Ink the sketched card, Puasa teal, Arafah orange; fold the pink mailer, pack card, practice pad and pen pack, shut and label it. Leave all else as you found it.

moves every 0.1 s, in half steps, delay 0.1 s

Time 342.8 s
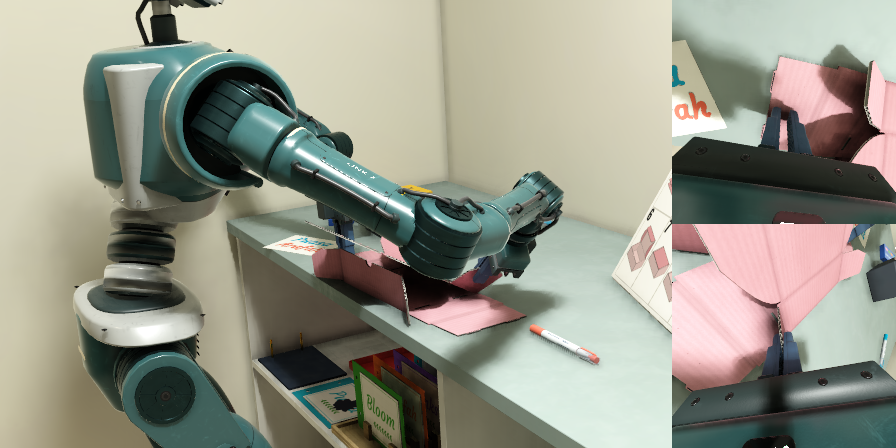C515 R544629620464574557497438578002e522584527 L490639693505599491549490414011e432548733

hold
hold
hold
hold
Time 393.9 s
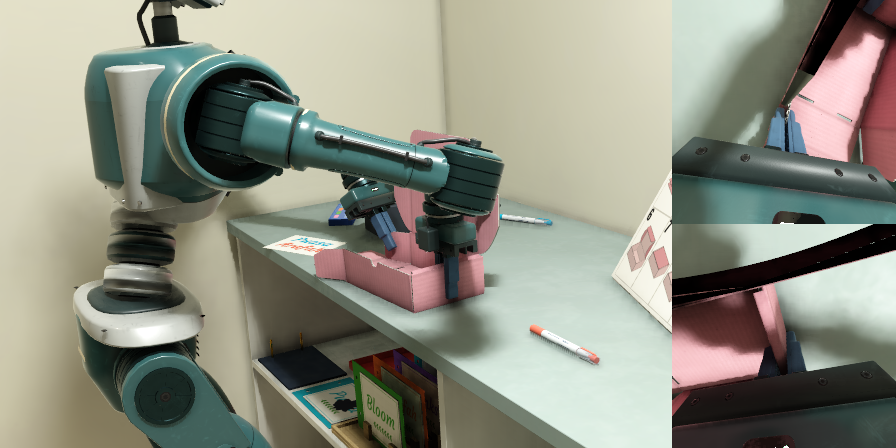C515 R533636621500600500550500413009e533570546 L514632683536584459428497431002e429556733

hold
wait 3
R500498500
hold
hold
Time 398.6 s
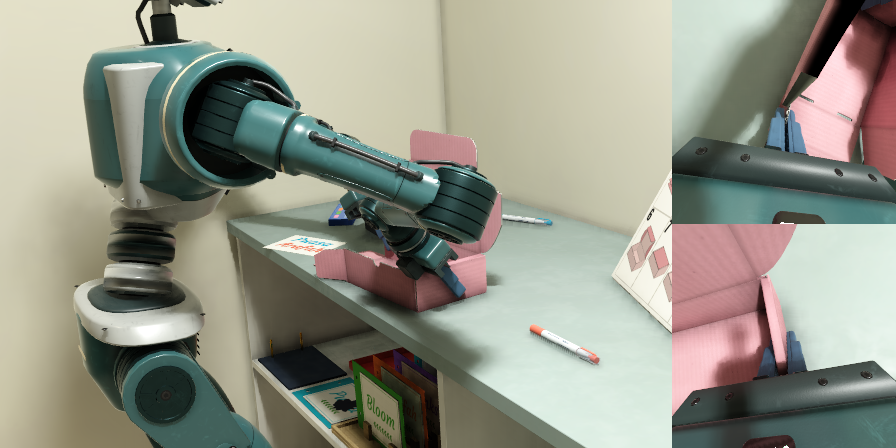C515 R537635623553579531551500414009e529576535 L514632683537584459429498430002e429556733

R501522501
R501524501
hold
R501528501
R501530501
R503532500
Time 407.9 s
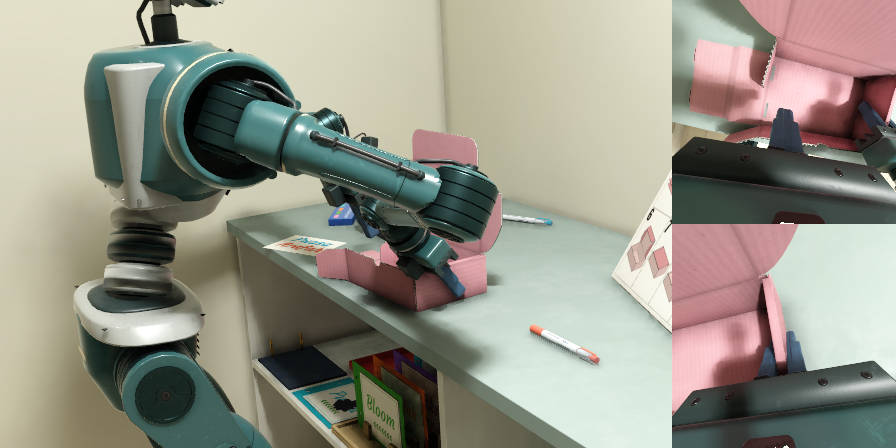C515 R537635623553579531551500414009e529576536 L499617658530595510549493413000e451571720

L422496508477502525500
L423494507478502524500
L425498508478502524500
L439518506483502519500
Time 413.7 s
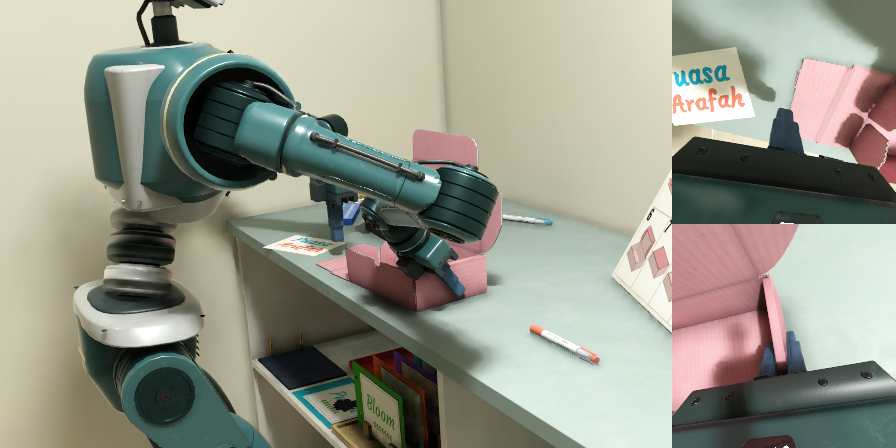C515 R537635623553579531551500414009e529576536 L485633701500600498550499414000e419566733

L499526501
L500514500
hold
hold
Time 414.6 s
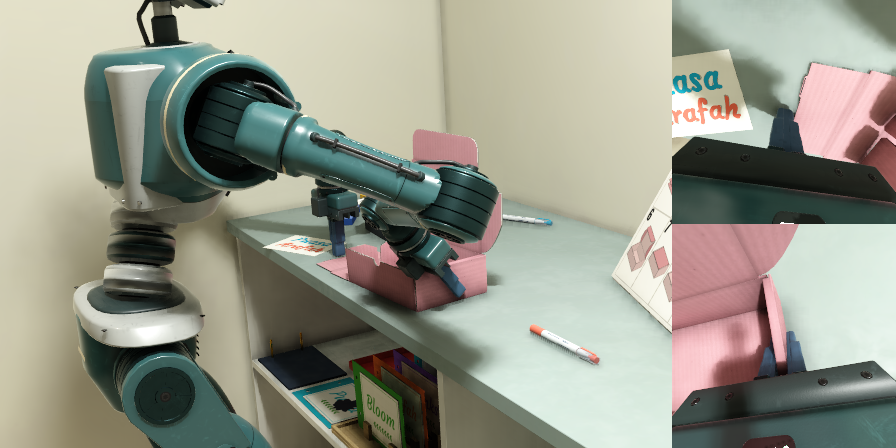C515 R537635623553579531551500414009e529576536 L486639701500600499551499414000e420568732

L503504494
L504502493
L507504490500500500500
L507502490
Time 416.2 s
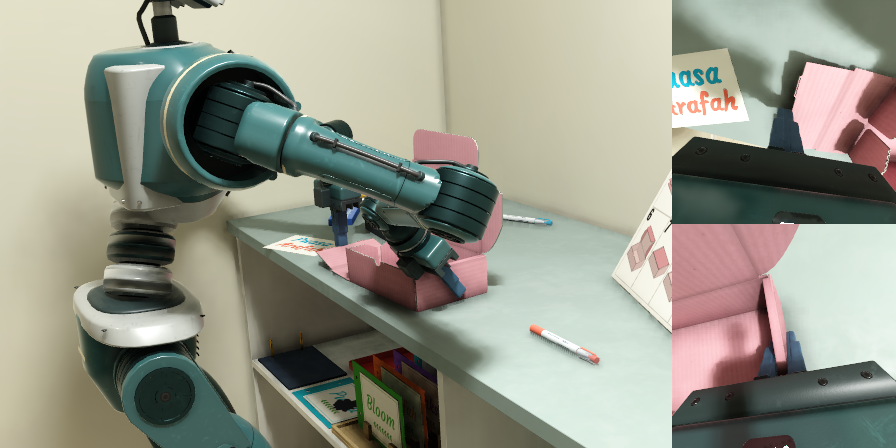C515 R537635623553579531550500414009e529576536 L488632698500600500551500414000e422567732

L507484485
L509488486
hold
hold
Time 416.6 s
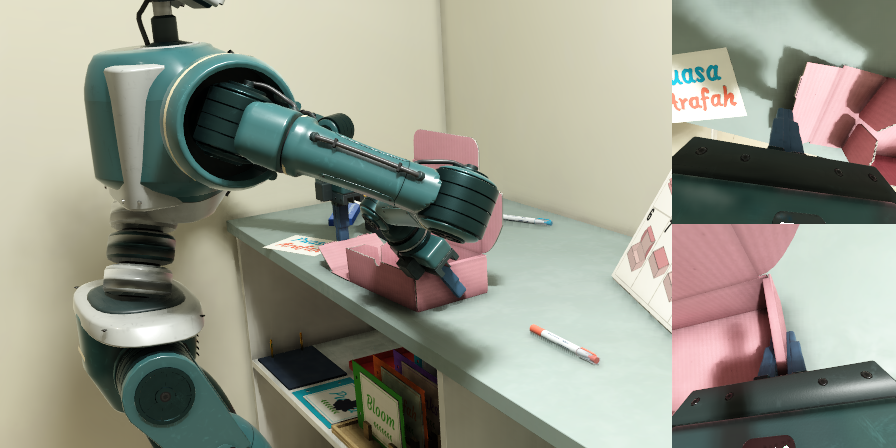C515 R537635623553579531550500414009e529576536 L489629697500600500551500414000e424566732

hold
L504500493492500497500
L506500492485500493500
L504502490479500487500
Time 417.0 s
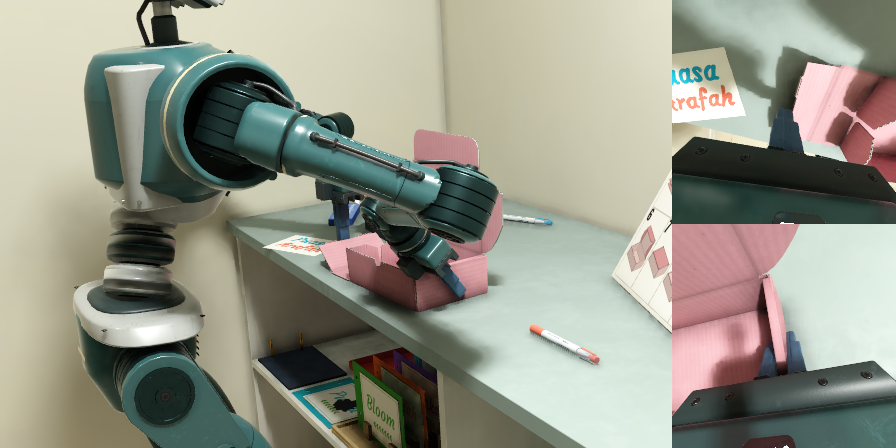C515 R537635623553579530550500413009e529576536 L489629696502600495551495414000e422566732

L506502489474500484500
L505502487471500484500
L506502486471502484500
L506504486469502482500
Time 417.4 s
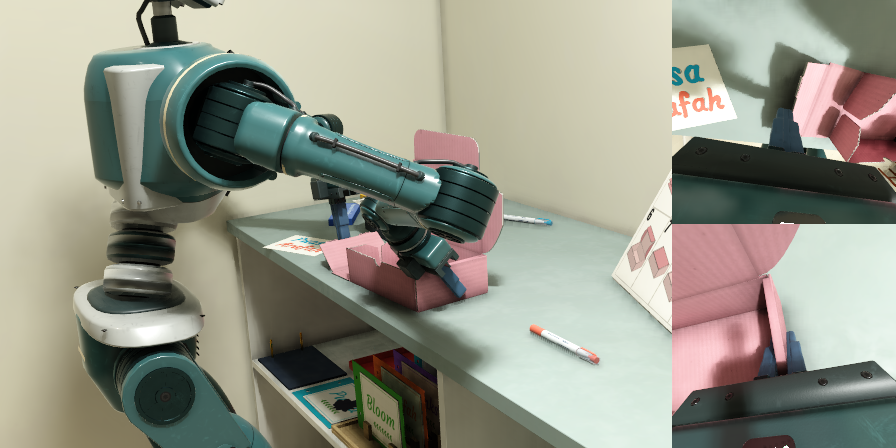C515 R537635623553579530550499413009e529576536 L490629696513596477549473417000e413565733

L505504485469500482500
L505504487469500482500
L504502490469500482500
L504502493471500484500
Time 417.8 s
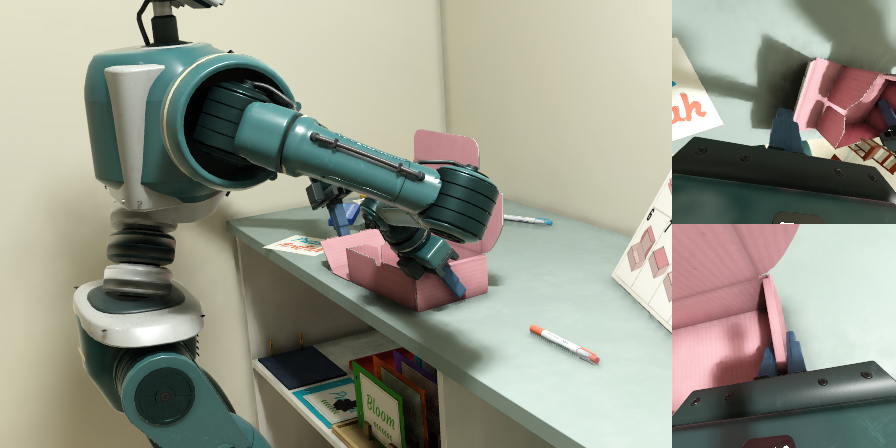C515 R537635623553579531550500414009e529576536 L490630693525586456544449426000e405565733

L506500494474500484500
L504500496479500487500
L503500497483500491500e493498498
hold
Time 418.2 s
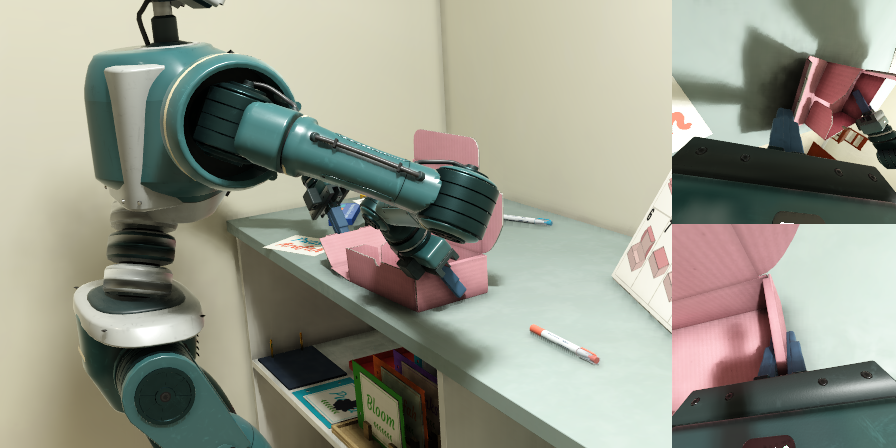C515 R537635623553579531550500414009e529576536 L491630692533575442538433436000e402565733

hold
L501502499
hold
hold
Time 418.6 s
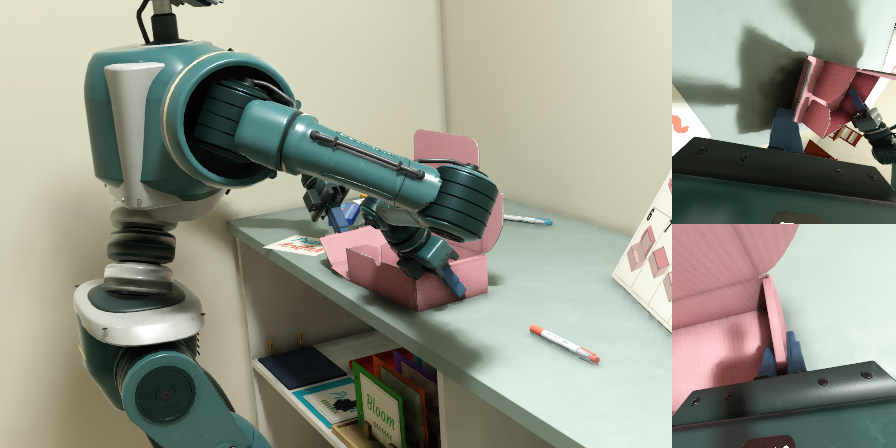C515 R537635623553579531550500414009e529576536 L491630692533574442538433436000e402565733

L500496500494500497500
L500492500490500493500
L503486497492500494500
L506478492494500497514
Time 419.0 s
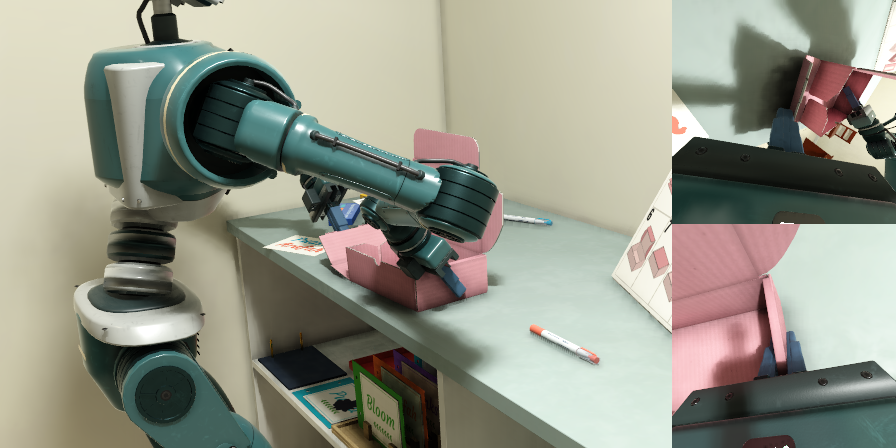C515 R537635623553579531550500414009e529576536 L491628692536570438536428440000e401565733

L510474488499500499509
L510474485500500500514
L509478483
L510484485500500500511
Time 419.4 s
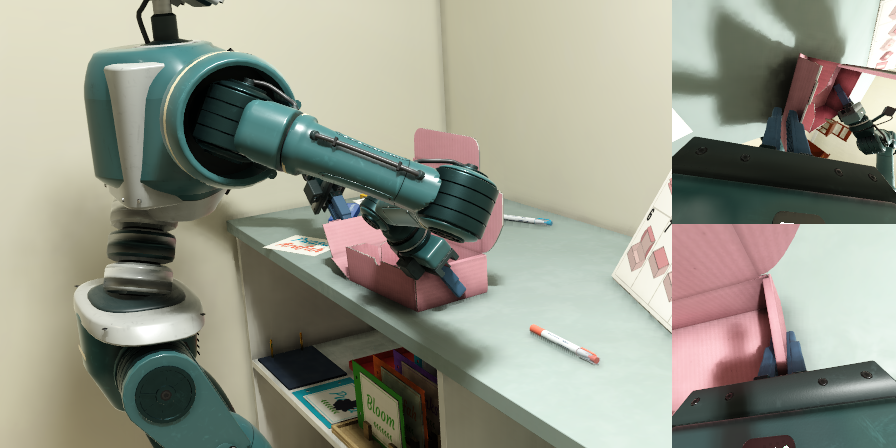C515 R537635623553579531550500414009e529576536 L493623689536569438535428440014e401564733

L510486485501500501500
L510488485501500501506
L510490482501500501500
L510490482503500500506
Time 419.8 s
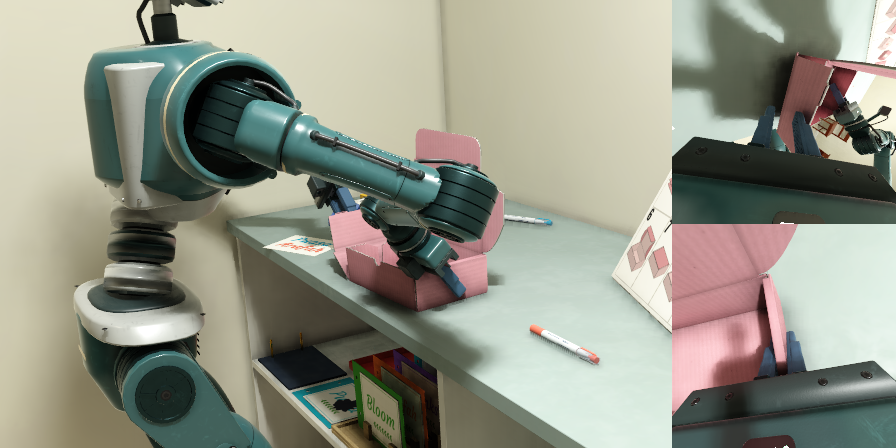C515 R537635623553579531550500414009e529576536 L495620685535570438536429440026e404565733

L512490480
L513492479501500501506
L513494479
L512498480501500501506
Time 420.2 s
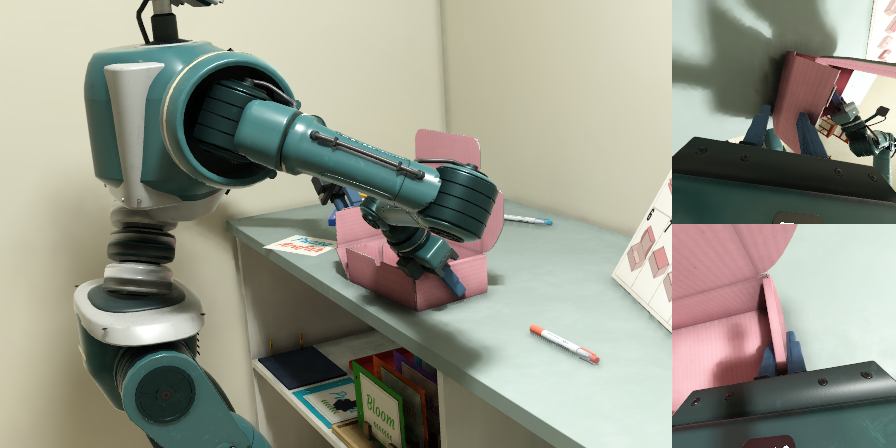C515 R537635623553579531550500414009e529576536 L498618681535571439536430439038e407565733

L510500479503500503500
L510502482503500503506
L510506482
L512506480503500500506
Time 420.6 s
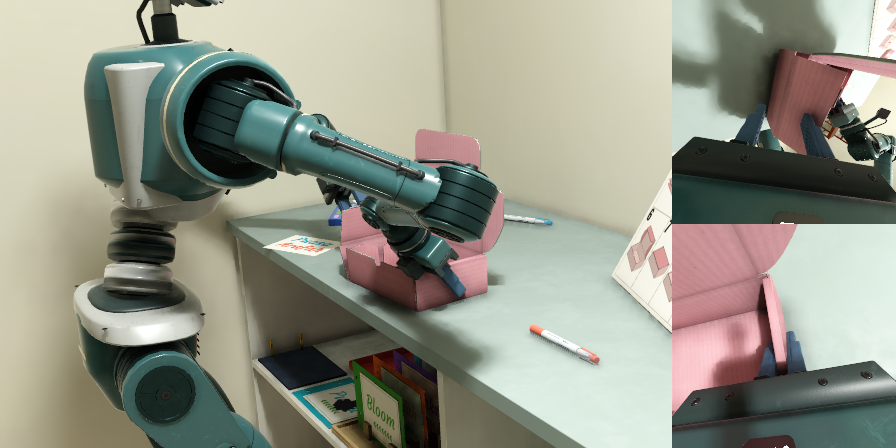C515 R537635623553579531550500414009e529576536 L500618677534573440537431438050e411567733

L510508482
L512508483501500501504
L510508482e521502499
L512506478501500501500
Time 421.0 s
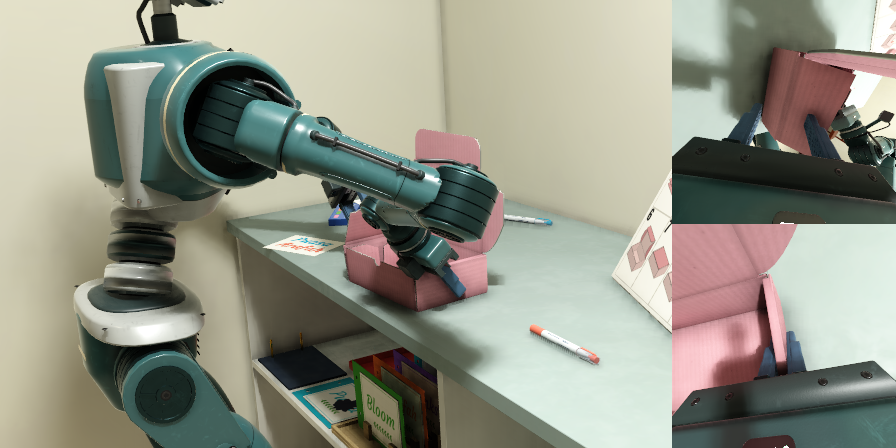C515 R537635623553579531550500414009e529576536 L503619673534573441538432437060e415568732

L515506478504500502500
L516506476
L516508476501500501500
L516510476503500503503
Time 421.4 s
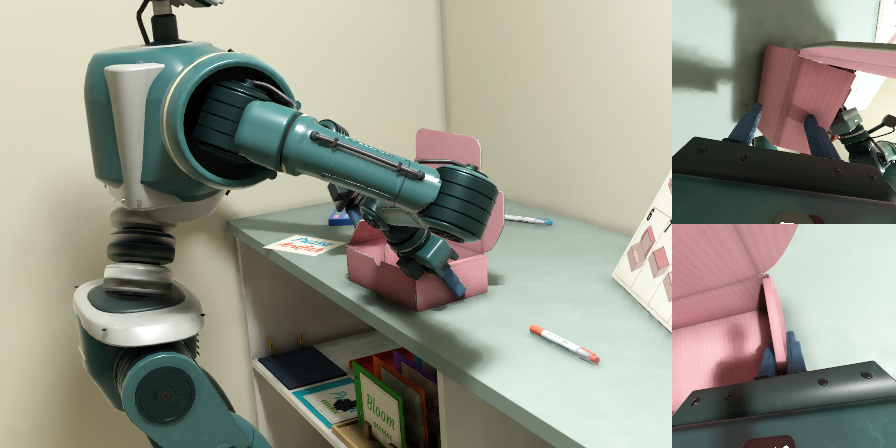C515 R537635623553579531550500413009e529576536 L506621668533575442539434436059e420570731

L512510480510500504503
L507508487514500506493
L504506490515500510500
L503508494517500512500
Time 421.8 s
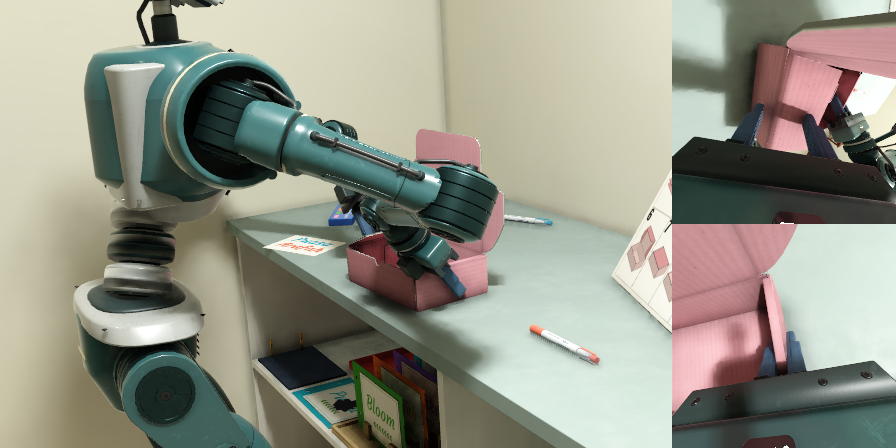C515 R537635623553579531550500413009e529576536 L507622665529581449542442430055e427571730

L503510494518500510500
L502510496518500510500
L502510496518502510497
L502510496515502510500
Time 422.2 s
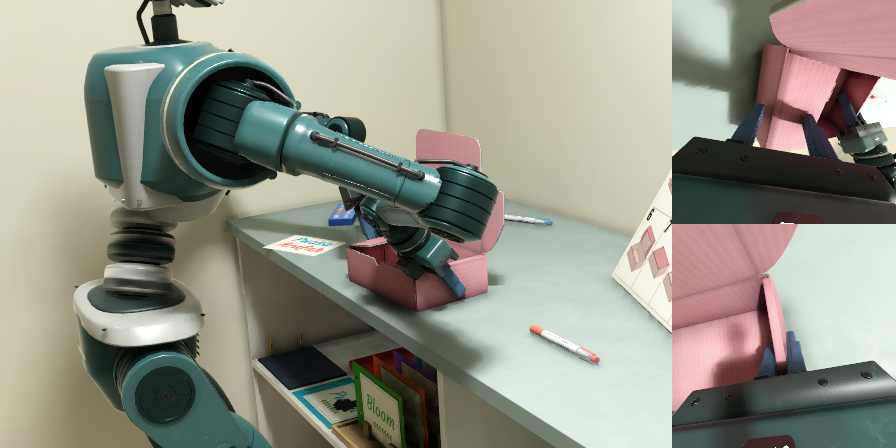C515 R537635623553579531550500414009e529576536 L508624664523589461545455423052e434570728

L501508499508500506500
hold
hold
hold
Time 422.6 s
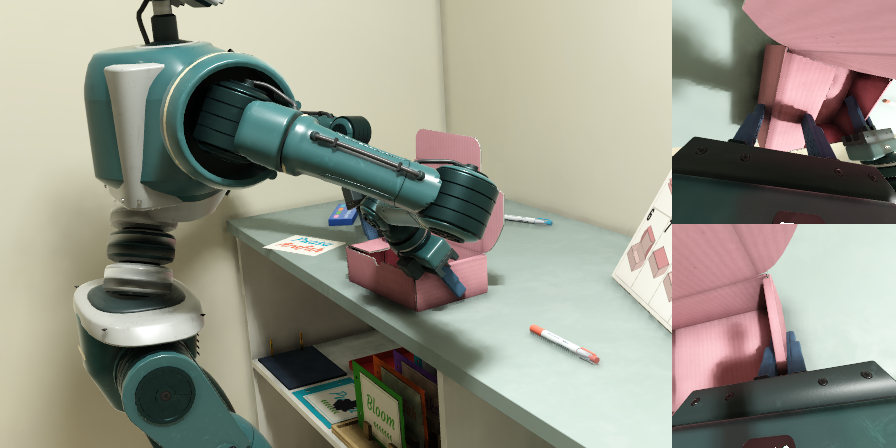C515 R537635623553579531550500414009e529576536 L508625664520591464546459422052e436570728

L501506499507500504503
L500510497514500509497
L501510499517500509500
L501510499517500509495
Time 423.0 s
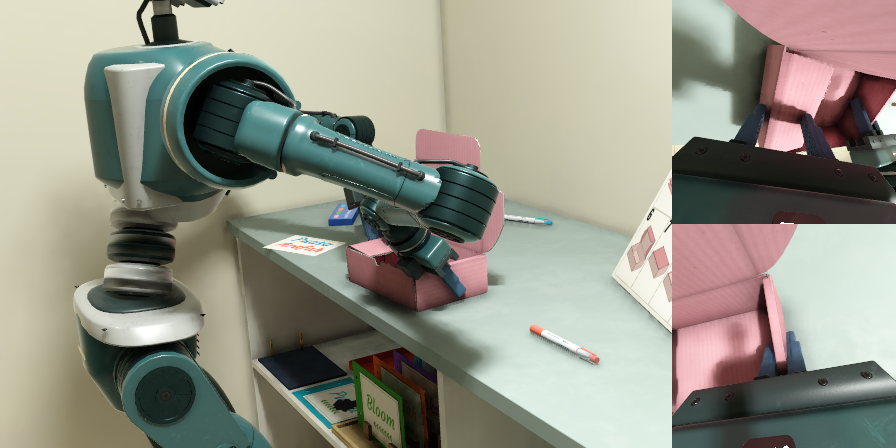C515 R537635623553579531550500414009e529576536 L508626664516595472548467419049e441570726

L501512501514500509500
L500514500513500507496
L501514501511500506500
L500514500508500506496
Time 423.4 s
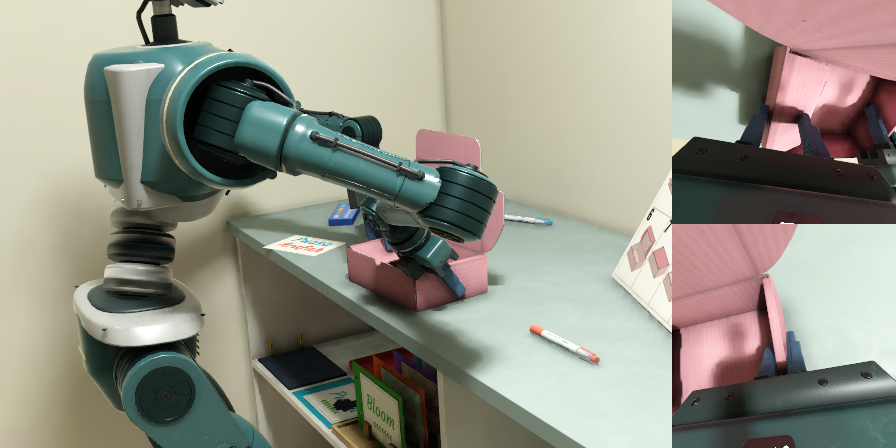C515 R537635623553579531550500413009e529576536 L508628664510598482550479416042e446569723

L499514501508500506500e517494492
L499514501508500506495
L500514503508500506500
L500514503506500503500
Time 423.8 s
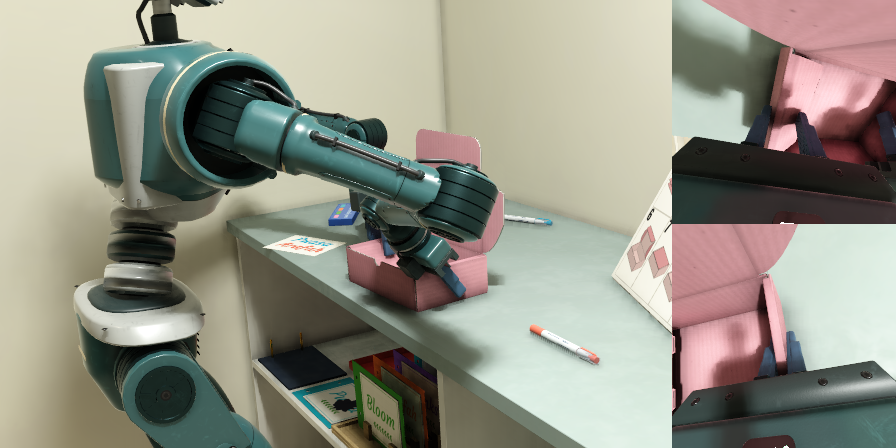C515 R537635623553579531550500413009e529576536 L507630665506599489551487415035e450568722

hold
L500506500501500501500
hold
hold
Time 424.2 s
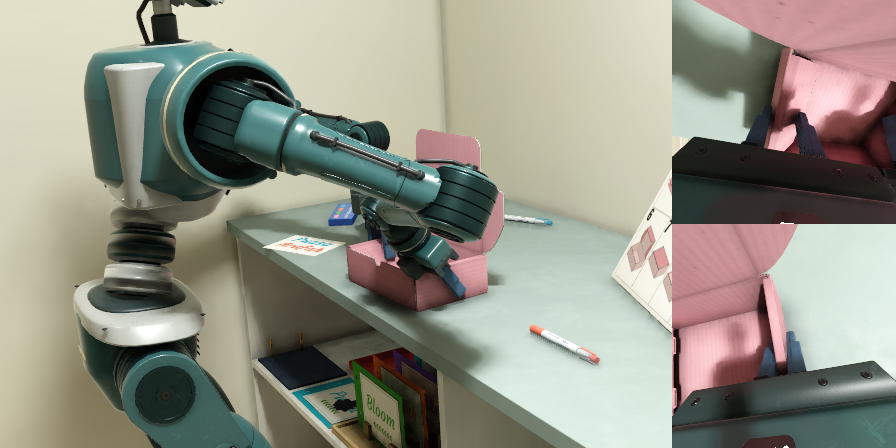C515 R537635623553579531550500413009e529576536 L507630665505599490551489414034e451568721

L499506501501500501496
L498510504501500501490
L498512504501500501492
L500514500499500499495
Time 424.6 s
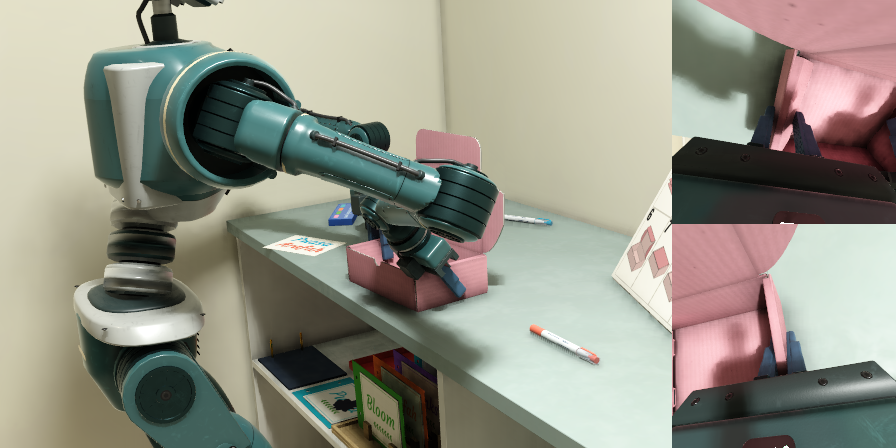C515 R537635623553579531550500413009e529576536 L507631666504600491551490414026e451569721

L499516501
L499516501500500500495
L497518503
L497522503501500501490
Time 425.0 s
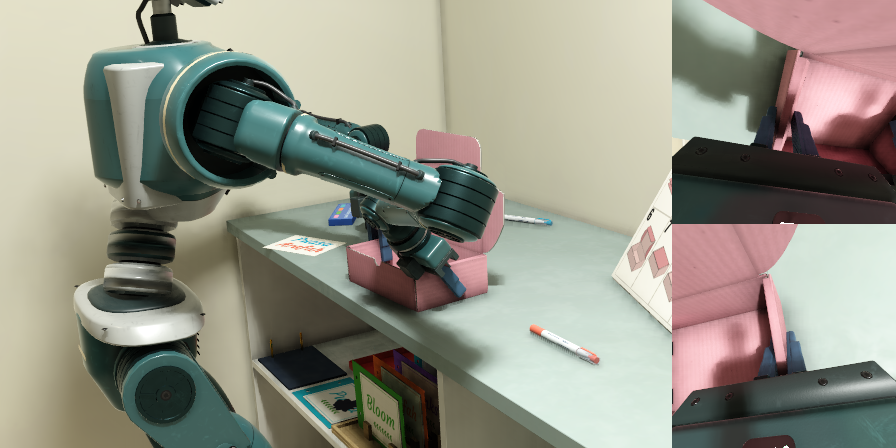C515 R537635623553579531550500413009e529576536 L507632666505600492551491414022e450569721

L496526504506500506500
L496528507511500509490
L494530508511500509500
L494532508510500507500
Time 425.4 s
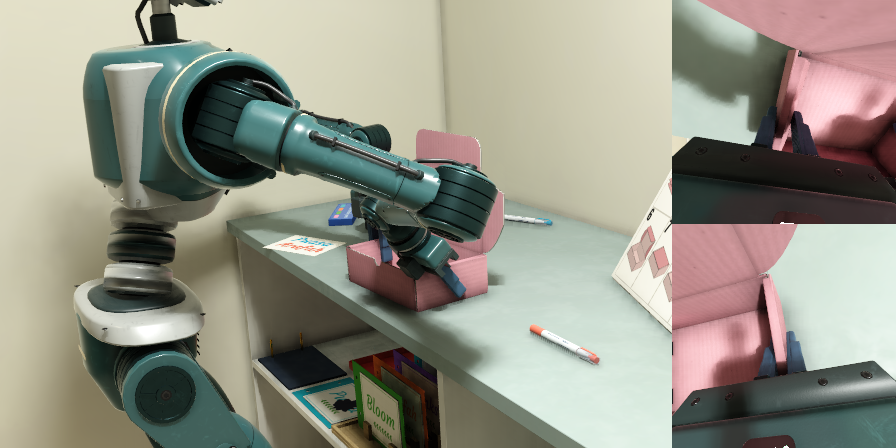C515 R537635623553579531550500413009e529576536 L507632666503600495551495414021e452569720

L494534508
hold
hold
L494524506506500506508
L496516504506500506506
